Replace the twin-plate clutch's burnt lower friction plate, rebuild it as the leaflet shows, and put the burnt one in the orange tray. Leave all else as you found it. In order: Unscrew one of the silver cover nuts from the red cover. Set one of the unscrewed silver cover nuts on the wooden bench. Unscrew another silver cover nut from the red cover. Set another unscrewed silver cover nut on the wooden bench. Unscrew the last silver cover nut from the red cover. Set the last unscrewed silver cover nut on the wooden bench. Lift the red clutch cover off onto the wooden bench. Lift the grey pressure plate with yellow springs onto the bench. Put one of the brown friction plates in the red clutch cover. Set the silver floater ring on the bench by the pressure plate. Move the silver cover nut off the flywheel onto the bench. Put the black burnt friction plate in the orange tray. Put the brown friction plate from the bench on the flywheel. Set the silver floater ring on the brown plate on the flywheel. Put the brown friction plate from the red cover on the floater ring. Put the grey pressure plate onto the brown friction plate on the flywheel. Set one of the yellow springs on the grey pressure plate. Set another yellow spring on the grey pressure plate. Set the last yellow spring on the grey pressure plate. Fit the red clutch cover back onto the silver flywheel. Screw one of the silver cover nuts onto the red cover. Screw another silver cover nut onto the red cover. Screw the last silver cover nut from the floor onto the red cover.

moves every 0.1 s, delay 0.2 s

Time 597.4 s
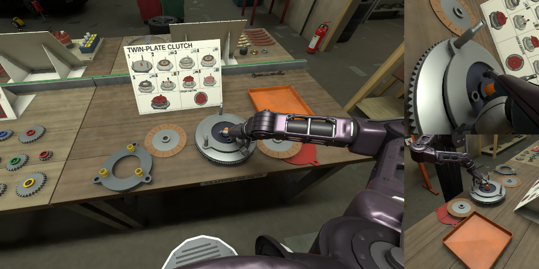C551 R530627339523597500435515575047t515519606i522620581m505536562r488559605l482533550e593562293 E487552

R496494503500501499500
hold
R497494503
R497494503500500500500
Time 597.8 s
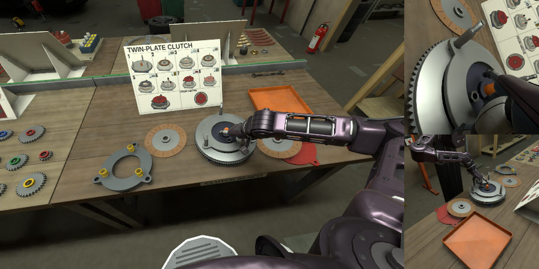C551 R530626339524597499436516575046t514519606i522620581m505536562r488559605l482533550e593562294 E487552

hold
hold
hold
R497496502
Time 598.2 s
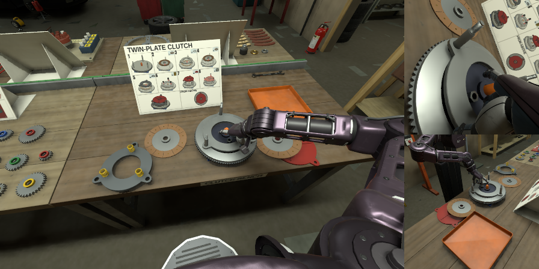C551 R530626339524597499436517575046t515520606i522620581m505536562r488559605l482533550e593562294 E487552

R497496501
R498496500
R498496499501500500500
R498496499502500501500
R498496499
R498496499
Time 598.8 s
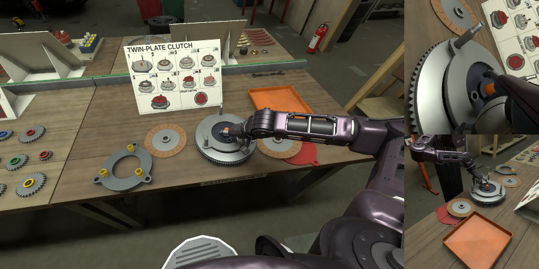C551 R531626339524597499435517575045t514521606i522620581m505536562r488560605l482533550e593561293 E487552

hold
hold
R498499500501501501500
R499502500502501502500
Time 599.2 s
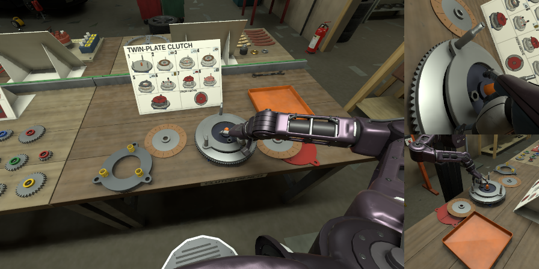C551 R531626338523597500435515575044t514522606i522620581m505536562r488561605l482533550e594561292 E487552

R499504501503501502500
R498504501504500502500
R498506501503500502500
R498509502502501503500
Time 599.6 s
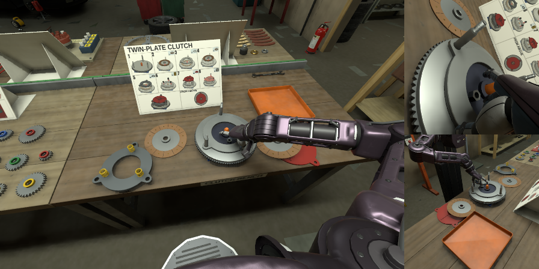C551 R531627339521598503435511575043t514523606i522620581m505536562r488559605l482533550e595562292 E487552

R499510502501501502500
R499510502501501501500
hold
hold
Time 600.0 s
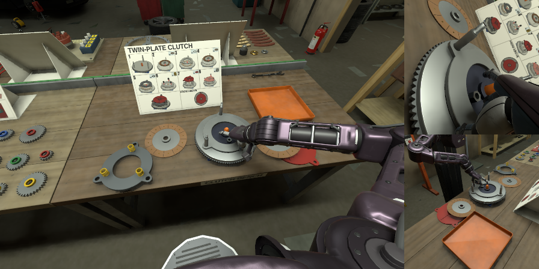C551 R531628339518598508435506576045t513521606i522620581m505536562r488558604l482533550e596563291 E487552

Rt499522494
Rt498521495
Rt499521495
Rt499521496
Rt499520496
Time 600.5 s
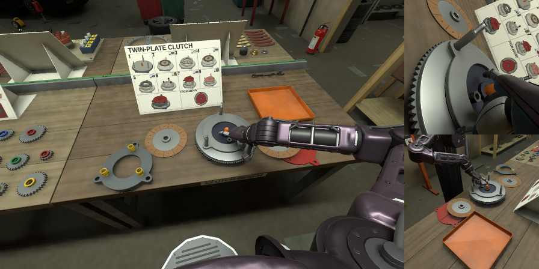C551 R531628339518598509435505576046t512520606i522620581m505536562r488557604l482533550e596563291 E487552

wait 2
Rt500501500r500504500
Rt500501500r499514500
Rt500501500r500515500
Rr500514499
Rt500502500r500501500
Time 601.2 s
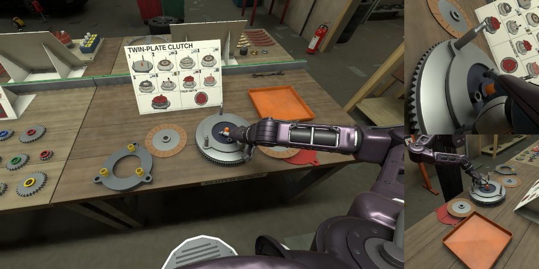C551 R531629339518598508435506576048t512518607i522620581m505536562r487566604l482533550e596563291 E487552

Rr500495501
Rr500493501
hold
hold
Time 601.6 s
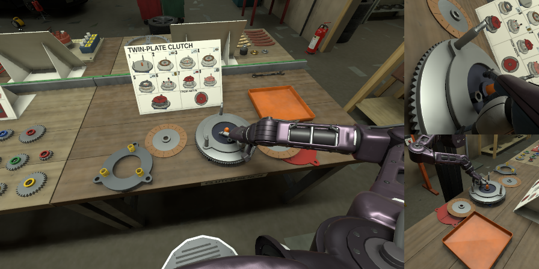C551 R531629339518598507435506576049t512517607i522620581m505536562r488569604l482533550e596563291 E487552

Rr502489498
Rr502485498
Rr501486499
Rr501487499
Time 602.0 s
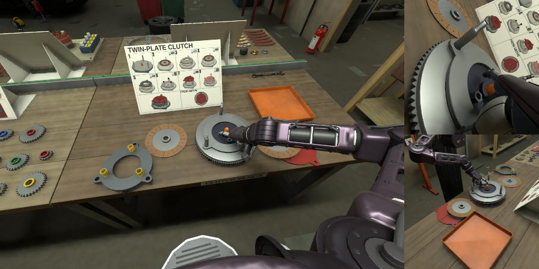C551 R531629339518598507435506576049t512517607i522620581m505536562r489559603l482533550e596563291 E487552

Rr501486497
Rr501486496
Rt500505499r501488496
hold
Rr501489497
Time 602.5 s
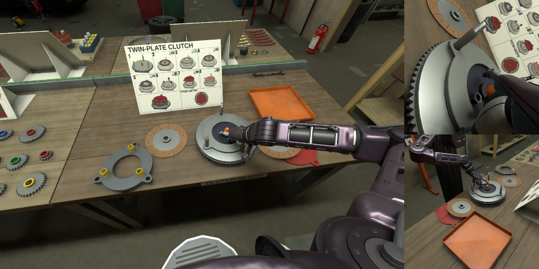C551 R530629339518598507435506576051t512515607i522620581m505536562r488555604l482533550e596563291 E487552

hold
Rt500506500
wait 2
R501504499499501499500
R501504500498501499500t500505500
R501504500498500499500
Rt500507500
Rr502490497
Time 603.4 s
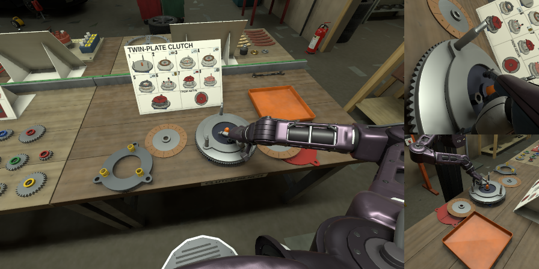C551 R530629340518598506435507575052t512514607i522620581m505536562r488554604l482533550e595563291 E487552

hold
hold
Rt506537489r501489497
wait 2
Rt504531490r502485495
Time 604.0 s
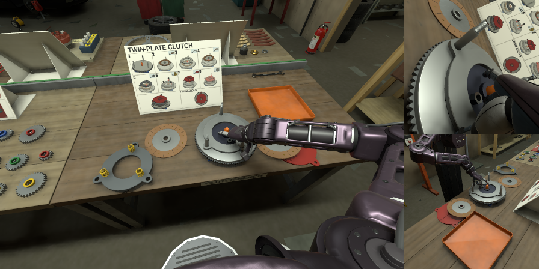C551 R530629339519598506434508575049t513517607i522620581m505536562r488555604l482533550e595563292 E487552

Rt503529491r502483494
hold
R499504501
hold
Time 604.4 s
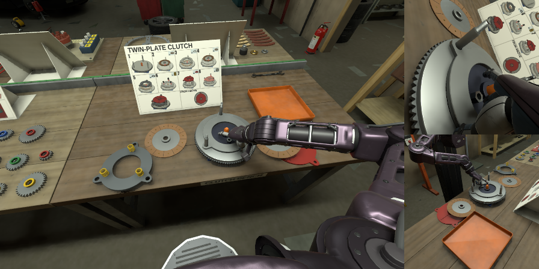C551 R530629339519598507434508575047t514519607i522620581m505536562r488557604l482533550e595563292 E487552

hold
R499504501498502499500
R498504502
R498504502497501498500
R498504502e496498505
hold
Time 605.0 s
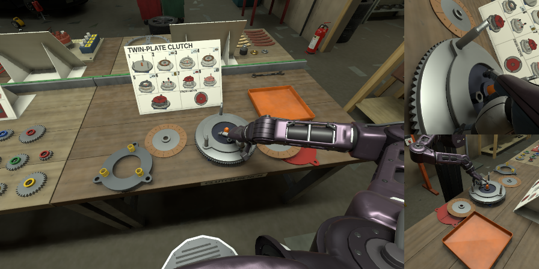C551 R530629339520598505435509575047t514518607i522620581m505536562r488556604l482533550e594563292 E487552

R498504502498502500500
hold
hold
R500504503
